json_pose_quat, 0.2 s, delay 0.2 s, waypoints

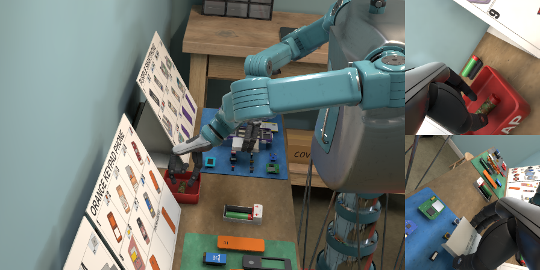R 316 -127 70, 14 -1 -99, 5 100 0, 53, tips 15 13 124, 21 81 125, 4 81 125. L 496 50 36, 8 26 -96, -100 4 -7, 15, tips 15 -25 125, 15 -68 125, 7 -42 73. Base. Camera 478 1565 961, -2 -89 -46, -100 -2 6
{"right": {"position": [0.316, -0.127, 0.070], "rotation": [0.069, 0.027, 0.997, -0.002], "gripper": 0.053, "thumb": [0.015, 0.013, 0.124], "index": [0.021, 0.081, 0.125], "middle": [0.004, 0.081, 0.125]}, "left": {"position": [0.496, 0.050, 0.036], "rotation": [0.117, -0.689, 0.712, 0.067], "gripper": 0.015, "thumb": [0.015, -0.025, 0.125], "index": [0.015, -0.068, 0.125], "middle": [0.007, -0.042, 0.073]}, "base": [0.000, 0.000, 0.000]}

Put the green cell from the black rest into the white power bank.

{"right": {"rotation": [0.068, 0.027, 0.997, -0.002], "gripper": 0.039, "thumb": [0.019, 0.056, 0.111], "index": [0.020, 0.052, 0.118], "middle": [0.004, 0.065, 0.121]}, "left": {"position": [0.540, 0.043, 0.061], "rotation": [0.061, -0.691, 0.720, 0.014], "gripper": 0.020, "thumb": [0.015, -0.022, 0.125], "index": [0.015, -0.071, 0.125], "middle": [0.007, -0.043, 0.074]}}
